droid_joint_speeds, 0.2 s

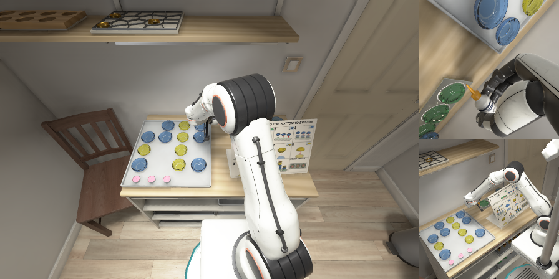R joints -23 35 102 -95 44 -3, 728 59 158, 39 -86 -33, 60 51 -61, 28, tips 22 39 177, 34 88 178, 8 89 178, -15 60 83, -31 58 75. Torso joints 586. Base. Head 0 50. Camera 19 157 828, 64 0 -77, 0 -100 0

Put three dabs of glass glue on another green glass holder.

[-0.18, -0.05, 0.18, -0.07, 0.14, -0.48, 0.91, 0.000, 0.000, 0.000, 0.000, 0.000, 0.000, 0.000, 0.000, 0.000, 0.000, 0.000, 0.000, 0.000, 0.000, 0.000, 0.000, 0.000, 0.000, 0.00, 0.00, 0.00]
